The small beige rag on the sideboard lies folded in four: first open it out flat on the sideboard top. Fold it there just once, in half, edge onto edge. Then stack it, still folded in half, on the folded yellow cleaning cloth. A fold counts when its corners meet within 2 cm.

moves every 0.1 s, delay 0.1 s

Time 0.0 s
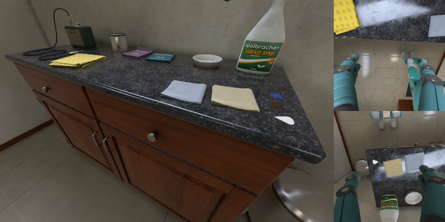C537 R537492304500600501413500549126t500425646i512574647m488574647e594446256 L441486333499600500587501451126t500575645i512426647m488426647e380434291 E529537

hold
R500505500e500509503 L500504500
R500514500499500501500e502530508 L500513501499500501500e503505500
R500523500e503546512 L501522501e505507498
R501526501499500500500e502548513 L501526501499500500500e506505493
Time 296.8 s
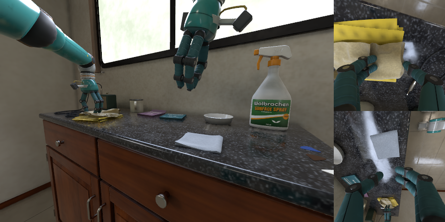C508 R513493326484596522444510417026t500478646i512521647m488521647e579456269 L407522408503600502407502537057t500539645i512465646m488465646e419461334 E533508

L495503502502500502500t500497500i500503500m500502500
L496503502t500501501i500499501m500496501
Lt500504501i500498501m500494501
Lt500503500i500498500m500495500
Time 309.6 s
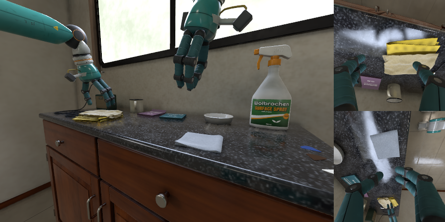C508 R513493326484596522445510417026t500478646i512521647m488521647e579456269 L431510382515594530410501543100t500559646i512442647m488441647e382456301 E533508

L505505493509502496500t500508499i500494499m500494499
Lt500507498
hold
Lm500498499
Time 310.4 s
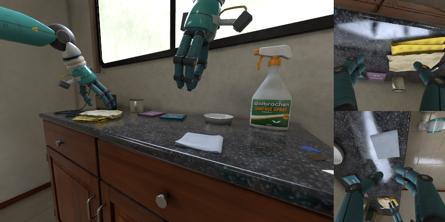C508 R513493326484596522444510417026t500478646i512521647m488521647e579456269 L432510379521588543412499547113t500566646i512435647m488436647e377461292 E533508

L464479512501504499500t500504500e497506494
L457481516501504499500e499505498
L455485518500505500500e502501505
L454489520500505501500e504496508
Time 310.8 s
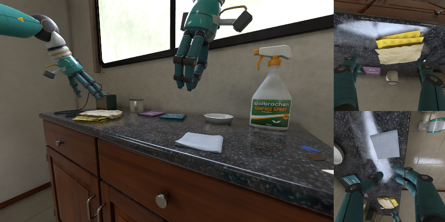C508 R513493326484596522445510417026t500478646i512521647m488521647e580456269 L417501384525586543415499552126t500575646i512426647m488426647e376463290 E533508

L455492521501504501500e506495514
L456496521501504501500e508494516
L459498521501504502500e511492519
L465500518501503503500e511490518
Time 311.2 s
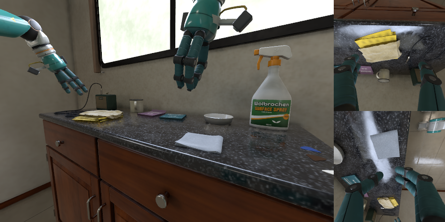C508 R513493326484596522444510417026t500478646i512521647m488521647e580456269 L398498393528586542419499558126t500576646i512426647m488426647e379461295 E533508

L473500514e510489514
L485499509501500501500e507490508
hold
hold
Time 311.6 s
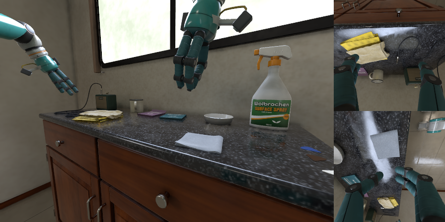C508 R513493326484596522444510417026t500478646i512521647m488521647e580456269 L386498399528587541421496561126t500576646i512426647m488426647e383457302 E533508

hold
hold
hold
hold
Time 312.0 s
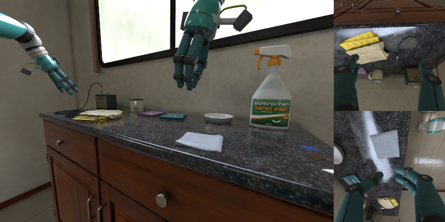C508 R513493326484596522444510417026t500478646i512521647m488521647e579456269 L386497399527587542420496560126t500576646i512426647m488426647e383457302 E533508

hold
hold
hold
hold
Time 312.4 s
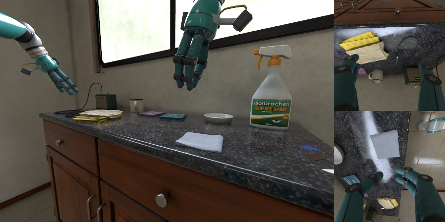C508 R513493326484596522444510417026t500478646i512521647m488521647e579456269 L386497399527587542420496560126t500576646i512426647m488426647e383457302 E533508

hold
hold
hold
hold
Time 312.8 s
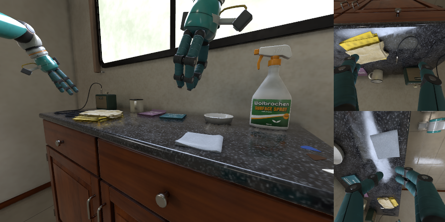C508 R513493326484596522444510417026t500478646i512521647m488521647e579456269 L386497399527587542420496560126t500576646i512426647m488426647e383457302 E533508

done
